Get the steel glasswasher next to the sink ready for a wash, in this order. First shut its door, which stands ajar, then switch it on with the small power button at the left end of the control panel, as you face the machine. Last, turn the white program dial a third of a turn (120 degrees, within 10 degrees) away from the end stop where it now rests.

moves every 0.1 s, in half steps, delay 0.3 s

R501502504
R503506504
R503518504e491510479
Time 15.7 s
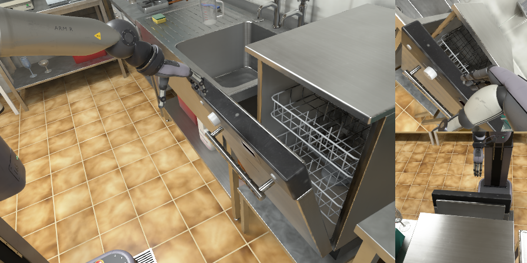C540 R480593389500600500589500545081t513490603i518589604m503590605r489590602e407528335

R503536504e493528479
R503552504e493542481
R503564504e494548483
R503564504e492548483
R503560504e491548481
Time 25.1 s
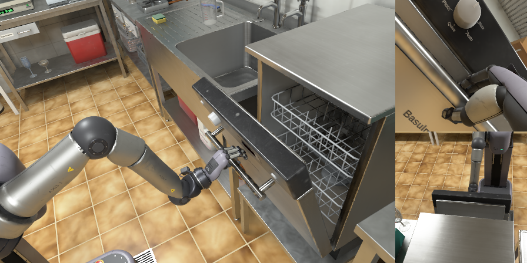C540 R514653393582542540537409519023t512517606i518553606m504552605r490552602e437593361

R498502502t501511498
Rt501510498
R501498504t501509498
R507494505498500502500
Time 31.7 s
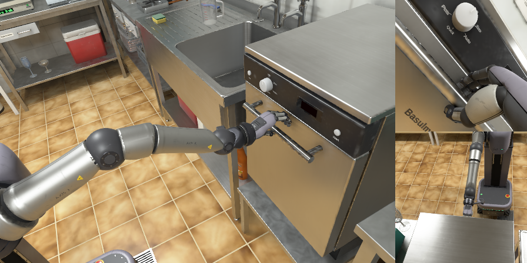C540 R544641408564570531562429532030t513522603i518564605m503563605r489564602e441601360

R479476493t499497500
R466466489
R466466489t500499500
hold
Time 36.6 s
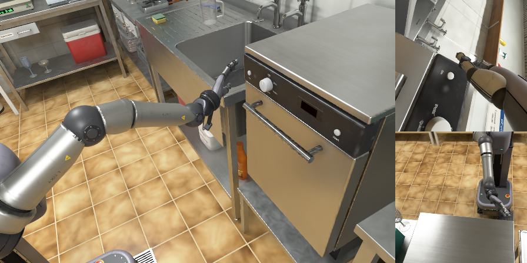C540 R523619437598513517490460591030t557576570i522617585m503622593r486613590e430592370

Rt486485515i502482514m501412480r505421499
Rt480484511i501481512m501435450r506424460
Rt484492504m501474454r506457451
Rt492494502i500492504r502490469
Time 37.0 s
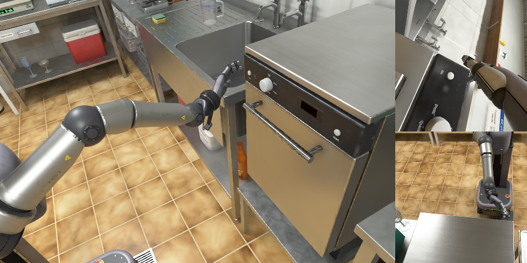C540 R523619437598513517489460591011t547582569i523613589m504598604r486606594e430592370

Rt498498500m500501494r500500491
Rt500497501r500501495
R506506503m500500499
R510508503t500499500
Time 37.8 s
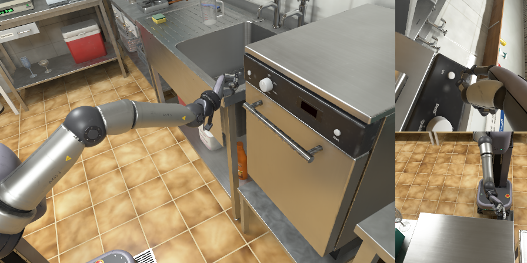C540 R523620437598513517490460591000t528566580i524592602m505534554r492532550e430592370

R517510506
R517508508
R517508508
R518506510
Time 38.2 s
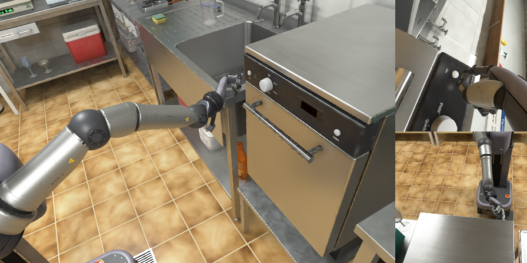C540 R525621437598512517489460591000t528566579i524592602m505534554r492532550e431595370

R516506510
R514504510
R512504510
R511504509
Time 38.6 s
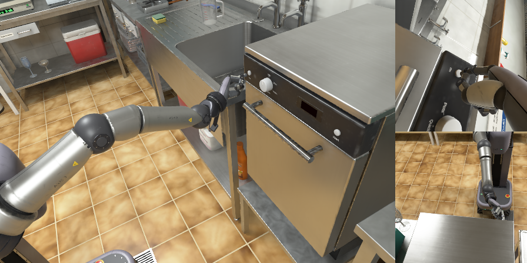C540 R527622438598513517490460591000t528566579i524592602m505534554r492532550e433598370

hold
R509504507
R509504507
R509504509
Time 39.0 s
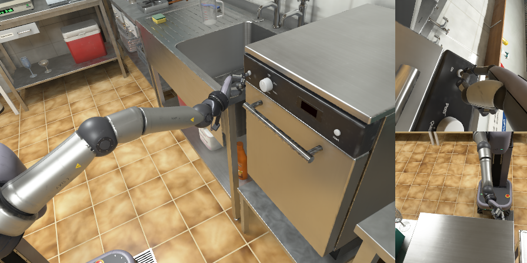C540 R529622439598512517489460591000t528566579i524592602m505534554r492532550e434600370

R509504509
R509504509
R511504509
R511504507
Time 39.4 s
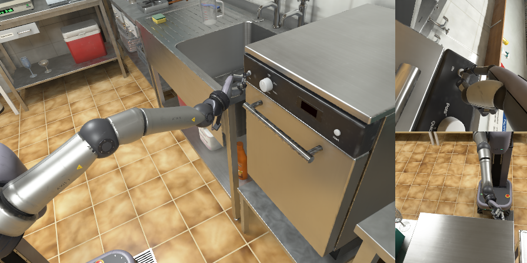C540 R529622439598513517490460591000t528566579i524592602m505534554r492532550e434602370

R511504507
R513504508
hold
R507506507500500500500i499500499
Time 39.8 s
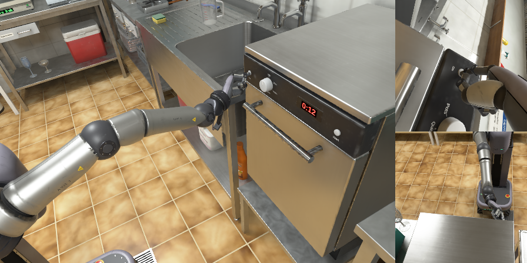C540 R530622439598512517489460591000t528566579i525592602m505534554r492532550e435603370

R507506507500502500500
hold
hold
Ri500501500
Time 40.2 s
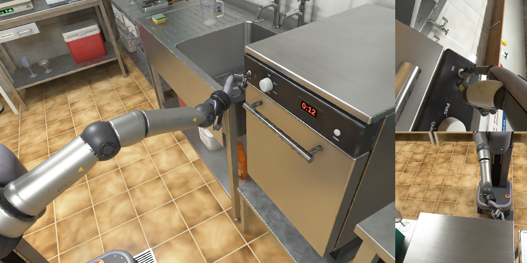C540 R530622439598512518488460591000t528566579i524592602m505534554r492532550e435604369

hold
R505502505498502502500
R499502504i500499501
R490502499
R477502493
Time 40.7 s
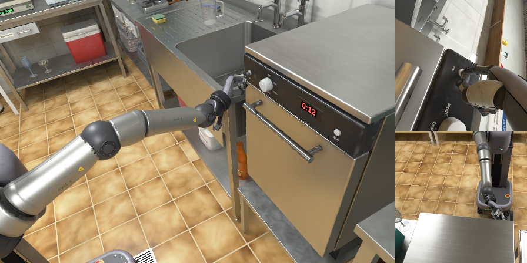C540 R530622439598512517489460591000t528566579i524593601m505534554r492532550e435603370

R466502487
R468502488
R481502495
hold
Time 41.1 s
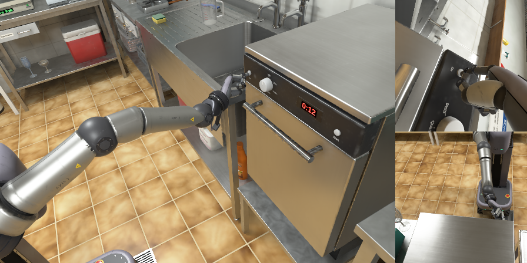C540 R528622438598513517489461591000t528566579i524592602m505534554r492532550e433599370

hold
hold
hold
Rt500499501
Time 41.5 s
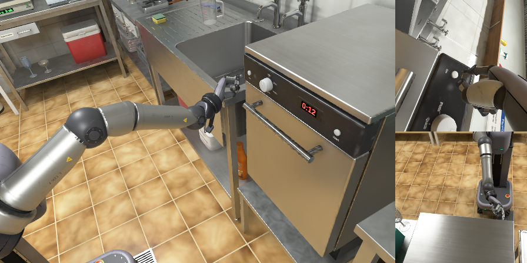C540 R524621436598513517490461591000t528566579i524592602m505534554r492532550e431593369

Rt499490511i499500501m500499508
Rt495466525i498499502m499505529r500500501
Rt491443525i497497502m500527546r500501503
Rt489443514i497496502m501555541r500502505
Rt489453500m501551521r500502505
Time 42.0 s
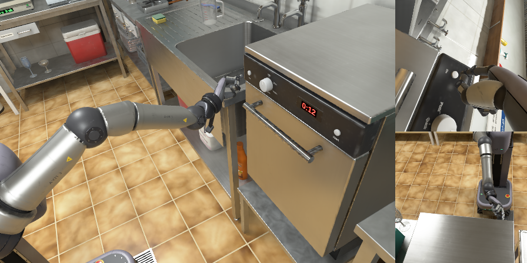C540 R524622436598513517490461591000t527561586i524593603m505532559r492532550e431593369

Rm500529503
Rm500511499
hold
hold
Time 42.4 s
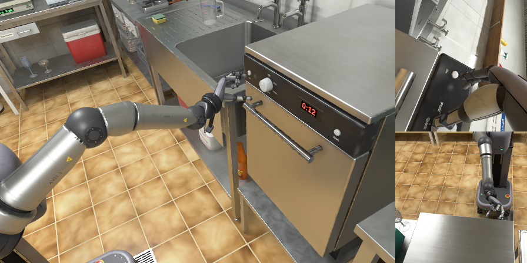C540 R524622436598513517490461591069t517502606i520589604m505579606r492533554e431593369

R506504501495500497500t500511501i500490501m500489500
R508502497489498493500i500486501m500488500
R509502493483496492500t500513501i500488500m500488500
R509500491477496491500t500506501i500499500m500498500
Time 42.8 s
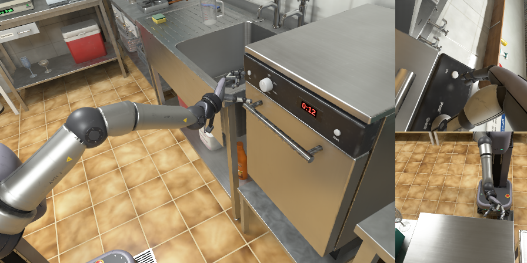C540 R524622436598513517490461591081t513490603i520588605m505589605r492534556e431593369

R510500488472494488500t500520499i499493500m500491499r500500498
R510500488470494486500t500505500i500497500m500497500r499500500
R512500486468492484500t501518498i499489500m500490499r500500498
R514500486466492485500t500492500i500502500m500502501r500500501
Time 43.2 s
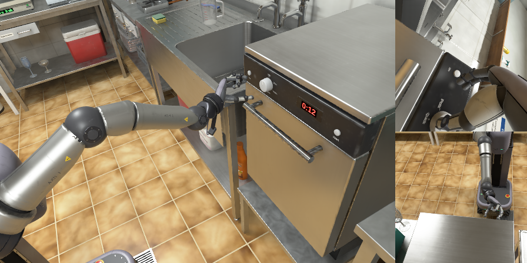C540 R525621435598510517486471595060t513504605i520576606m505577605r492534556e431592369

R514498486463492483500
R514498486461492483500
R514500488461492481500m500501500
R514500488461492481500
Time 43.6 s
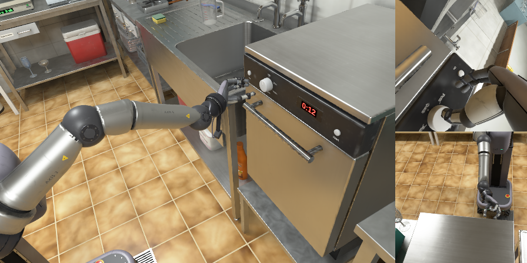C540 R526621432598505520481488597040t513516605i519568606m505569605r492534554e431590368

R515500490459492482500
R515500490459492482500
R515500492461492483500
R515500494463492483500
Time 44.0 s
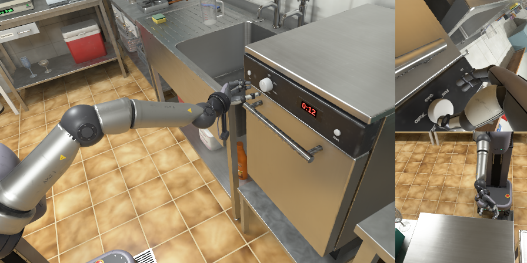C540 R528620429597499525476515596056t513505605i520573606m505573606r492534556e431589367

R516502496466492485500
R516502496466494485500
R514502498470494486500
R512500498472494488500
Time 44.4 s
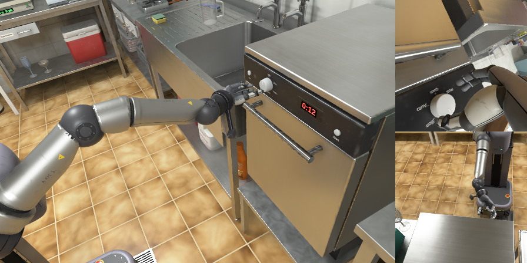C540 R530619427595495530474538589056t513505605i520573606m505573606r492534556e431589367

R510500501476494489500
R510502501481496493500
R508502503487498494500
hold
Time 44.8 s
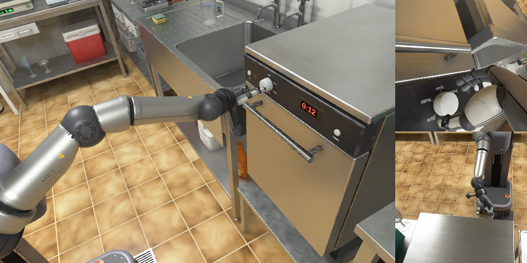C540 R531619426594493534475555580056t513505605i520573606m505573606r492534556e431590367

hold
R505502505498500500500
hold
hold
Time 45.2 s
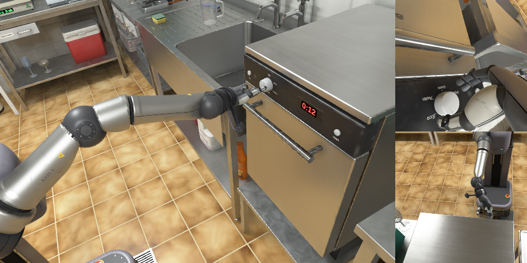C540 R531619426593492536476561575056t513505605i520573606m505573606r492534556e431591368

hold
R511500509t500502500m500498500
R518498514t500509500i500496500m500495499r500500498
R527498516t500501500i500500499m500499500r499500500
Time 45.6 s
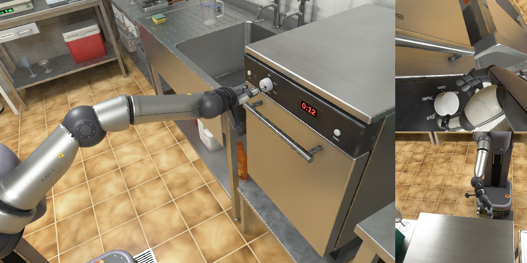C540 R531619426593493536476562575056t513505605i520573606m505573606r492534556e431591368

R529498518t500508499i500496499m500495499r500500499
R529500518t500499500i500498500m500499500r500500501
R527500518t500505499i500496500m500497499r501500500
R523502517t500499500m500499500r500500501
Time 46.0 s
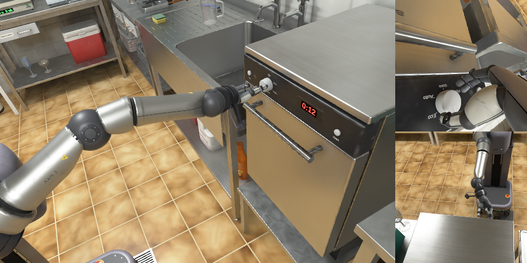C540 R533619427593493536476562575049t513509605i520571605m505571605r491534555e432594368

R520502513i500499500
hold
hold
hold
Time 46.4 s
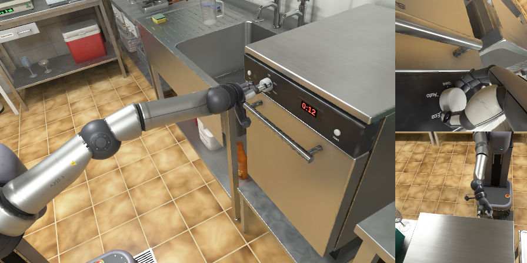C540 R536618429593493536476562575042t513513604i520568605m505568605r492534555e436601368

Rt500504500i500496500m500496500
Rt500505500i500495500
Ri500495500m500496500
Rt500504500i500496500m500501500
Rt500501500i500499500m500499500
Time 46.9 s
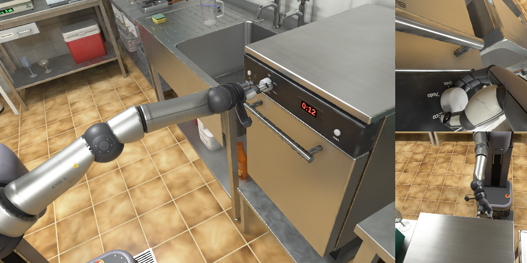C540 R537619429593493536476562575043t513512605i520567605m505566605r492534556e437603367

R509502507t500510498i500496499m500495499r500500498
Rt501517496i499492499m500491498
Rr500500497
R509502507500500500500t501518496i499490499m500490498
Ri499490498r500500498
Rt501519495r500500498
Rm500490497r500500498
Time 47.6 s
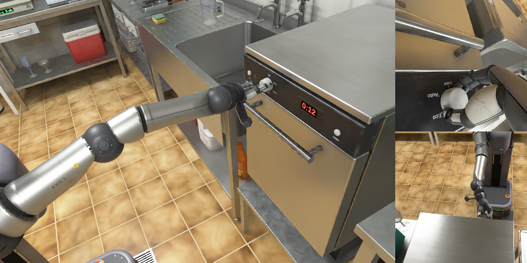C540 R537619429593493536476562575032t513518604i520562605m505563605r492534553e437603367

hold
Rr500500498
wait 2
Rt502519495r500501498
R511500507
Rt502520495i499490498
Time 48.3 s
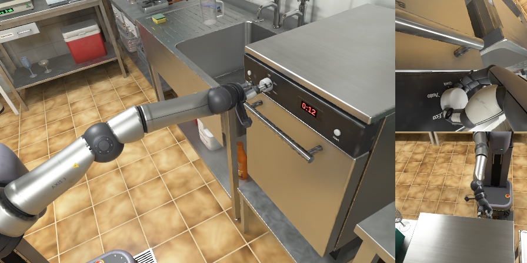C540 R537619429593493536476562575032t513518604i520561605m505563605r492534549e437603367

Rr500501499
Rt502521494m499489497
hold
hold
hold
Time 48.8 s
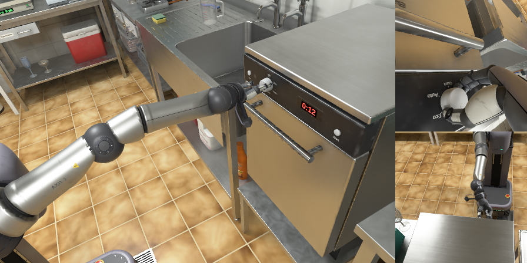C540 R537619429593493536476562575032t513518604i520561605m505563605r492535547e437603367

R511500507506500503500t501519495m500490497
R511500507511500505500
R511498507515500508500
R511498507519502509500
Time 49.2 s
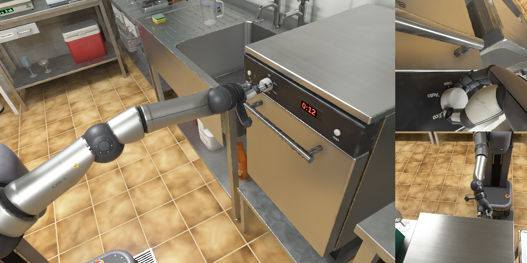C540 R537619429593493536476562575032t513518604i520561605m504563605r492536547e437603367

R511498507522502511500t501518496i499490498
R513498506524502511500
R513498506526500512500
R513498506530500514500
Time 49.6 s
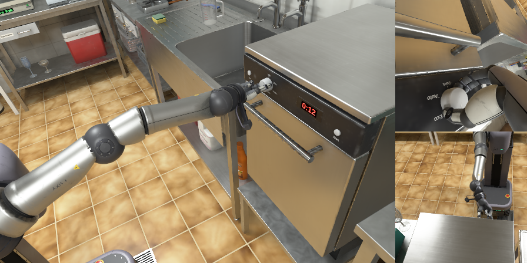C540 R537619429593494536473553580032t513518604i520562605m505563605r492536547e437603366

R513498506532500516500
R513498504532500516500
R513498504534502515500
R513498504535502517500
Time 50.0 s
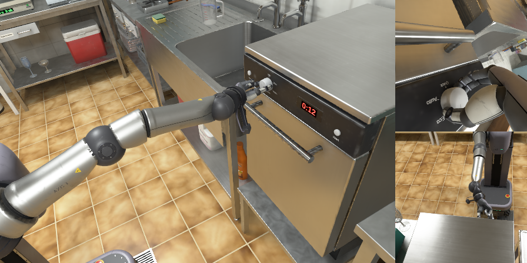C540 R537618429594495535469538587032t514518605i520562605m505563605r492536547e438603365

R513498504537502519500
R513500504539500519500t499517496m500490498
R513500504541500518500
R512500502541500518500
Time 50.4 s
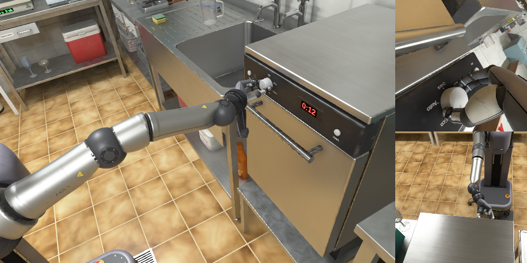C540 R537618430594498534467518593032t514518605i520562605m505563605r492536547e439604363

R510500503541502520500
R512498502541502520500
R512498502541502520500t499516496
R512498502543500520500i499490498
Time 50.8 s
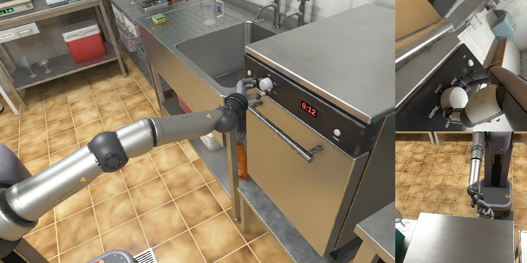C540 R537618430594501534466493594032t514518605i520562605m505563605r492536547e441605361

R512498502543500520500
R512498502544500522500t498516496m500491498
R512500502544502522500
R510500501543502520500
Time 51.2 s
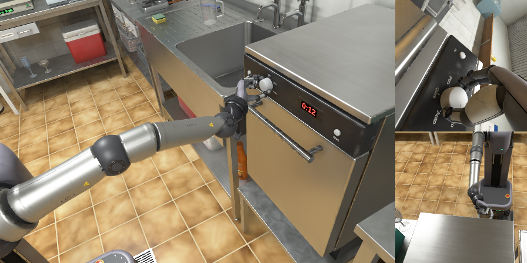C540 R537618430594504534469467589032t514518605i520562605m505563605r492536547e442607360

R512500500543502520500
R512500500541502520500
R512500502541500520500
R514500502539500519500
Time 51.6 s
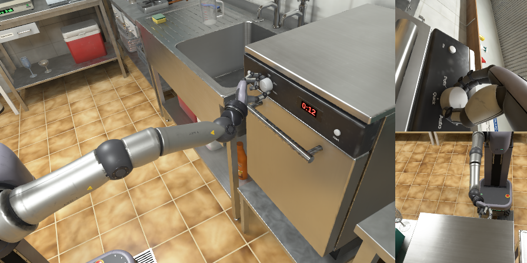C540 R537618430593507536475443578032t514518605i520562605m505563605r492536547e443610360

R514500502539502519500
R514502502539502519500
R514502502537502519500
R514502502535502517500
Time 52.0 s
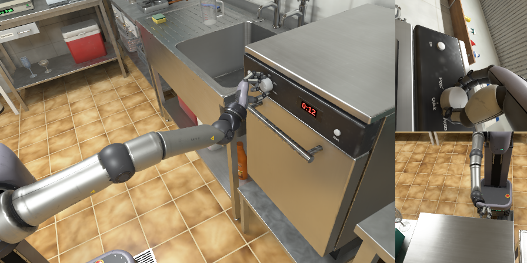C540 R537618430592509538482424562032t514518605i520562605m506563605r492536547e443613360

R514502502533502518500
R514502502532502516500
R514504502530500514500
R514504500528500514500t498518495
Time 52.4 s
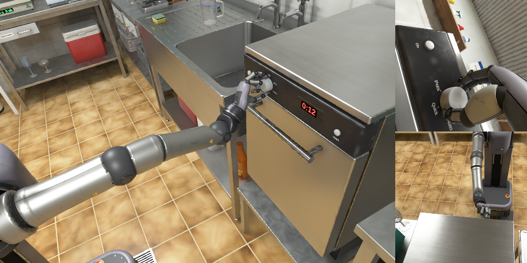C540 R537618430591511539491411545032t514518605i520562605m506563605r492536547e443617361

R514504500526500512500
R514504502524502513500
R514504502520502511500
R514504502518502510500
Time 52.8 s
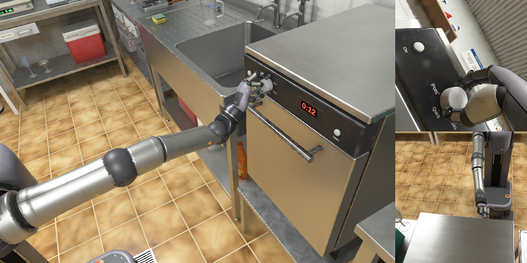C540 R537618429590512542499405530032t514518605i520562605m506563605r492536547e442619362

Rt497519495m500490497
hold
hold
R511506505500500500500
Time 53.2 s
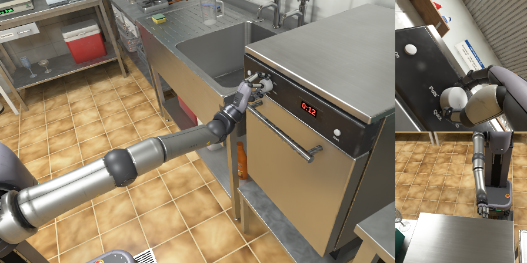C540 R537618429590512542504402520032t514518604i520562605m506563605r492536547e441621363

hold
hold
hold
Rt499516496i499491498m499492498
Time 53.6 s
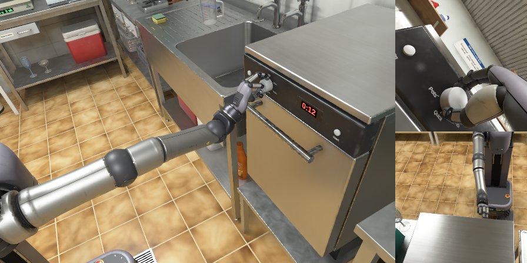C540 R537618429590512543505402517032t514518604i520561605m506563605r492536547e441621364

Rt499507499i499496499m500496499
Rt500499500i500501500m500501500
Rt500498500i500502500m500502500
Rt500497500i500503500m500503500
Rt499496500i500504500m500504500
Rt499490500i499509500m500509500r500499503
Rm500506500r500499504
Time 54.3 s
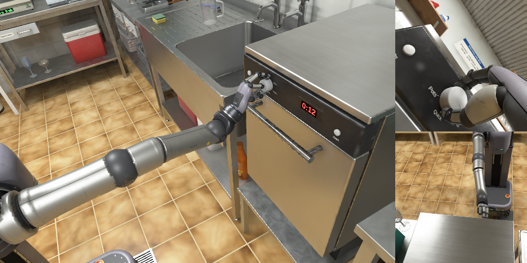C540 R537618429590512543505402517036t514516605i521563605m506565605r492536547e441621363

Rt500494500i499505500m499503500r500499504
Ri500501500r500499505
R507504509t500497500i500502500m499502500r500499504
R505504505t500489500i500510500m500511500r500500503
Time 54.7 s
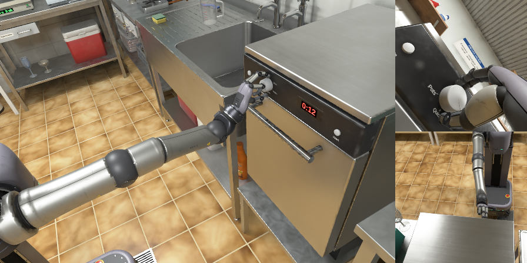C540 R537618429590512543505402517052t513508605i520572605m506572605r492535549e441621363

R500502498t500484499i500513500m500517500r500500502
R489502491502500500500
R478502487i500506499
R466502485i500503499
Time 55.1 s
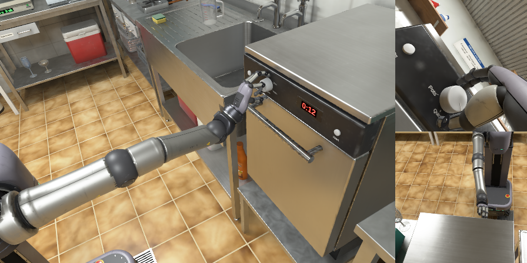C540 R537618429590512543505402517062t513502605i520577606m505576605r492534554e441621363

R459502482
R453504480
R451504479
R451506479
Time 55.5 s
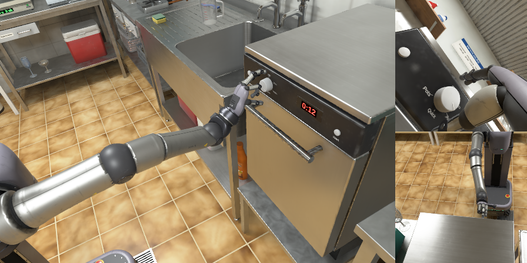C540 R533617426590511543505401516081t513490603i520588605m505590605r492534555e443611359

R451504481
R455504482
R459502484
R468502486
